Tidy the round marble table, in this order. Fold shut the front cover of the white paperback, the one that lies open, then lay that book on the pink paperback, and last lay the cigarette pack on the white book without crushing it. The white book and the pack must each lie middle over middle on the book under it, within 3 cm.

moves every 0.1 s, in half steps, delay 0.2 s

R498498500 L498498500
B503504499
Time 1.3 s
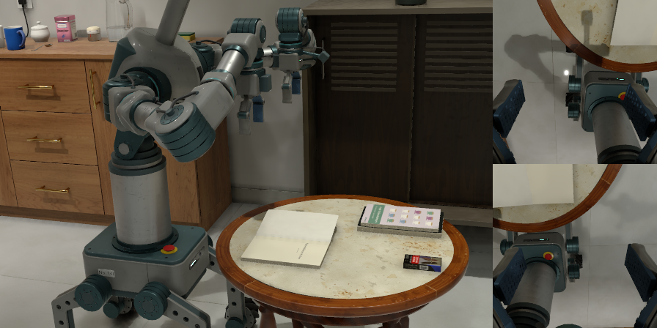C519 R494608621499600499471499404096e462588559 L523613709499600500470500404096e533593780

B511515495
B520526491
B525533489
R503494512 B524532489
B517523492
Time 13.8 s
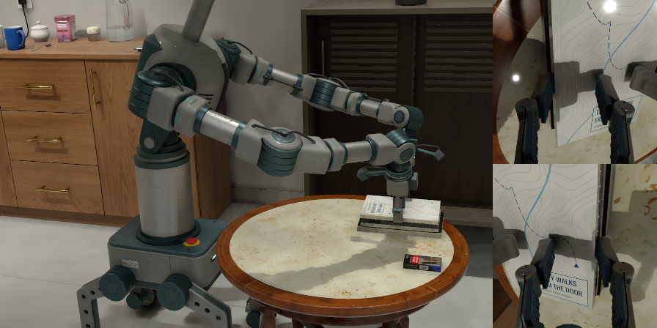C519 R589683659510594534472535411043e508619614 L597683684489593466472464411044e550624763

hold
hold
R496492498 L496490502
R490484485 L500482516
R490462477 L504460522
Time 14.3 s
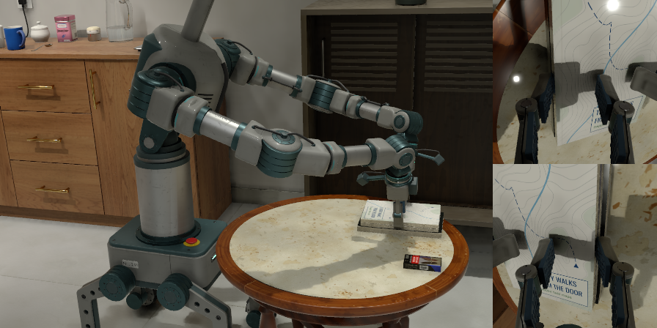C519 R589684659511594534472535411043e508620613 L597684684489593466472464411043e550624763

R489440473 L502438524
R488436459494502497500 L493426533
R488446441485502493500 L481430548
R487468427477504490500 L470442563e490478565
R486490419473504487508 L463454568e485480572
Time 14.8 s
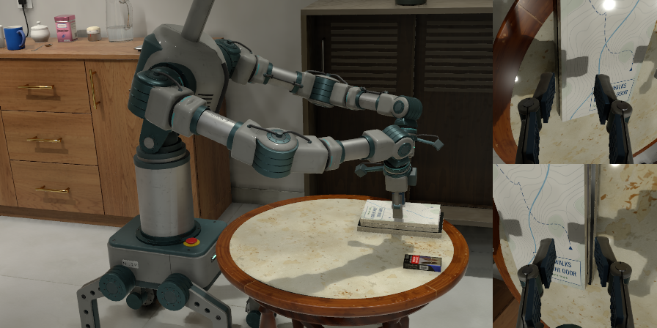C519 R587673650514594532472534410040e504614602 L597671691489593464472462412041e550619774

R488504417470504485500 L464464562
R487512415470506485518 L471474549
R488518417470506485500 L483484528
R488522419473504487516 L491492509
R489524429477504488500
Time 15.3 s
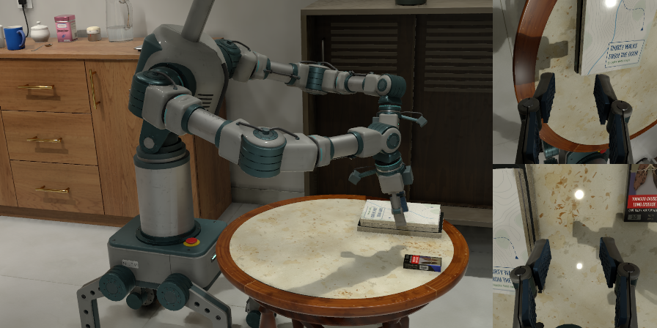C519 R584672628528596505471514405062e496611589 L589662707489593464472462412041e545615790

R490518445481504490500
R493508469487502493500
hold
hold
hold
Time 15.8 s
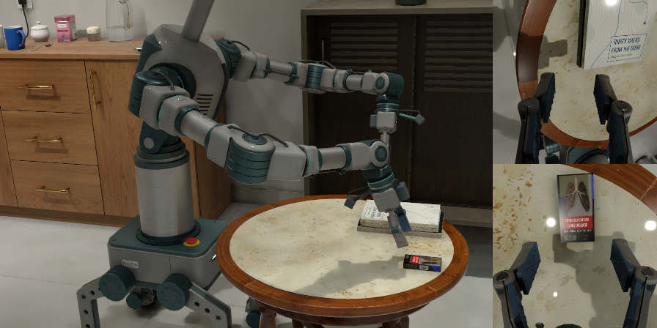C519 R582678614536592488469500405072e492612585 L588661707488593464472462412041e545615790

R518512494
R537530488500500500496
R539542488
R531544491500500500494
R518538494
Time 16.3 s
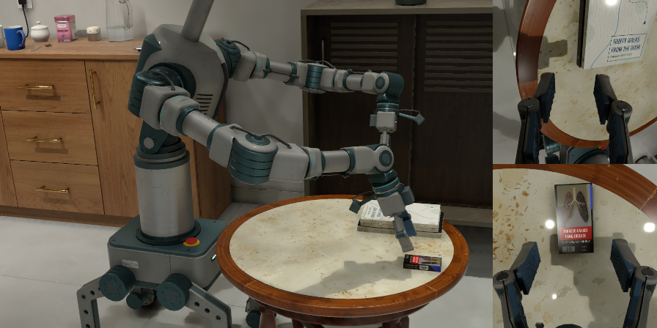C519 R587683613536593488469500405069e496614591 L588662707488593464472462412041e545615790

R506532497
R500518498
hold
hold
R498496500500502498478
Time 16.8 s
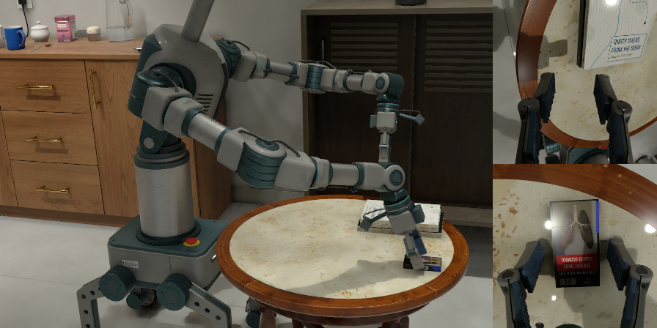C519 R591691611535593488469500405066e498618595 L588662707488593464472462412041e545615790

hold
R496496500500500500500
hold
R498492500
R498468500
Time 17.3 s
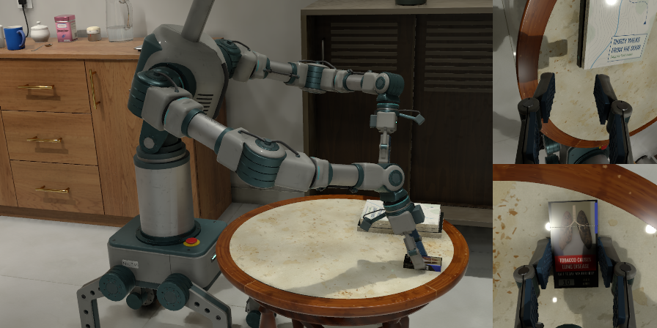C519 R591691611536593488469500405046e498618595 L588661707488593464472462412041e545615790

R498440502
R497424510
R496430520
R497456514
hold
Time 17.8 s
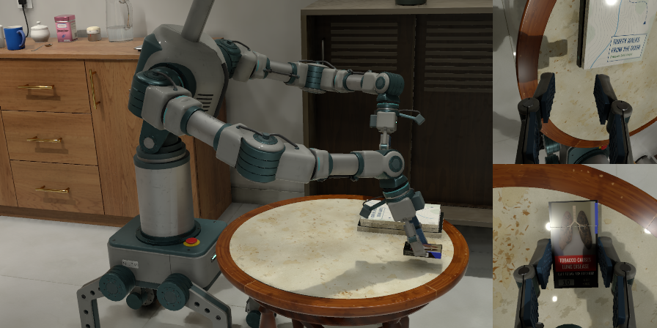C519 R591679613536592488469500405046e498611591 L588661707488593464472462412041e545615790

hold
hold
R498496500
hold
hold
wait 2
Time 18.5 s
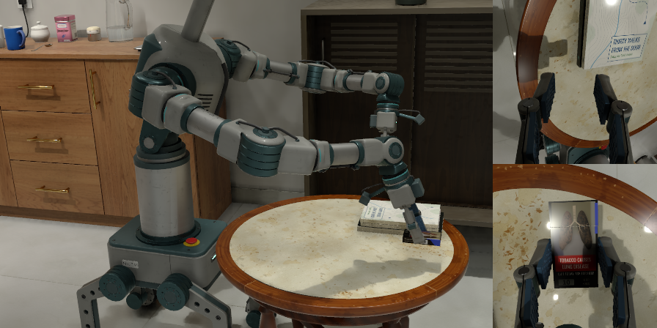C519 R591676614536593488469500405046e498611592 L588661707488593464472462412041e545615790

R497496528
R496494561
R498494585
R498496597
R498496603500498500500
R496496605
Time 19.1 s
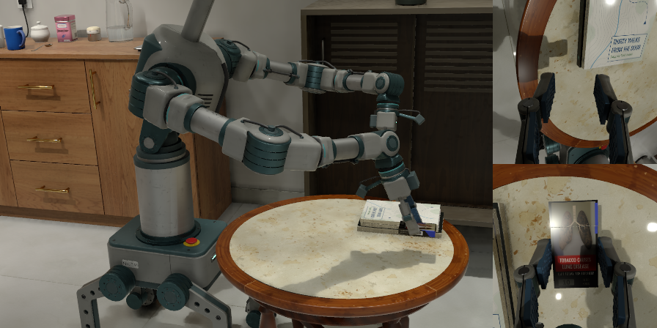C519 R591675631536593488469500405046e503611598 L588661707488593464472462412041e545615790

R496494605
R496494605
R498496605
R498498597
R496510579
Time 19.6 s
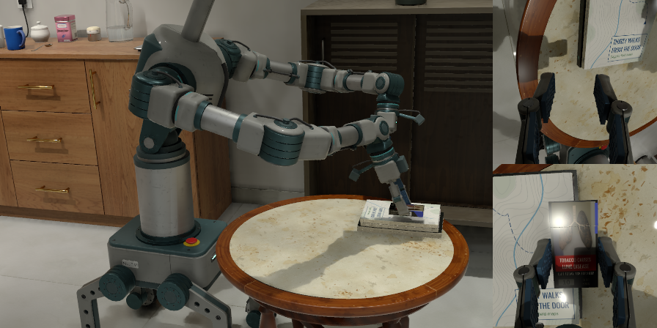C519 R591675660536593488469500405046e511612615 L588661707488593464472462412041e545615790

R495522555
R497530526
R499526508
R498516500
hold
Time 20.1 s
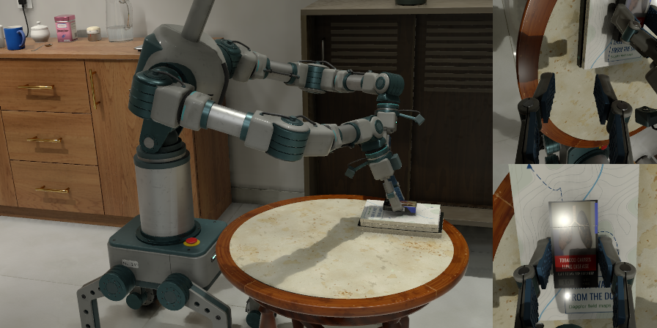C519 R591682673536593488470500405046e514615626 L588662707488593464472462412041e546615790

hold
hold
R498498498500500500516
hold
hold
hold
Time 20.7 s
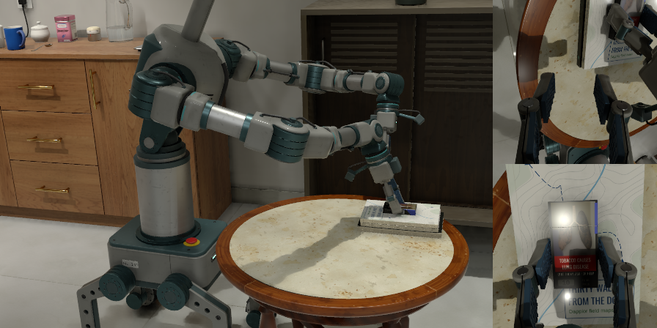C519 R591683673536593488470499405059e513616626 L588662707488593464472462412041e546615790

R498480498500500500507
R498456498
R485438493500500500504
R467428487
R451428477
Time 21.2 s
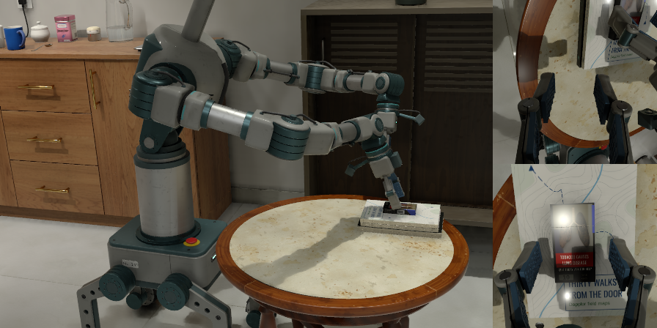C519 R590675672536593488470499405072e514612623 L588661707488593464472462412041e546615790

R441432470
R439440470
R443446474
R460462482
R481484492500500502500
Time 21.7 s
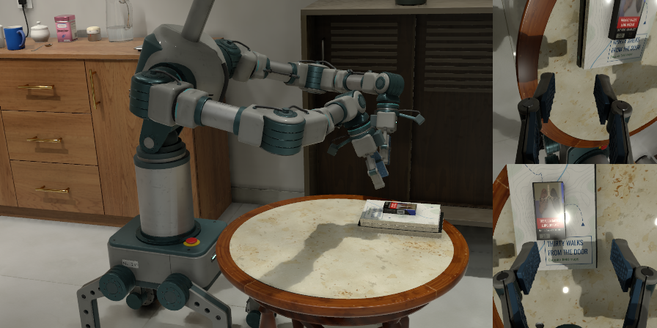C519 R575658665537592488470500405072e509604606 L588661707488593464472462412041e546615790

R494496499
hold
hold
hold
hold
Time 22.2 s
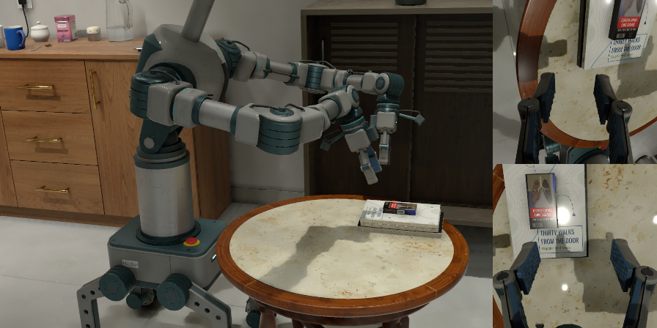C519 R573656664536593488470500405072e509603605 L588662707488593464472462412041e545615790

hold
hold
hold
hold
hold
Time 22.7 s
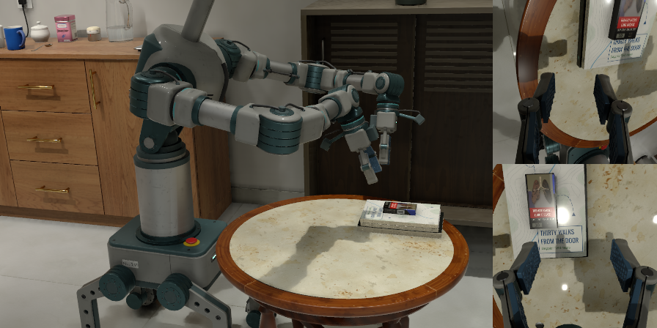C519 R573656664536593488470500405072e509603605 L588661707488593464472462412041e546615790

done
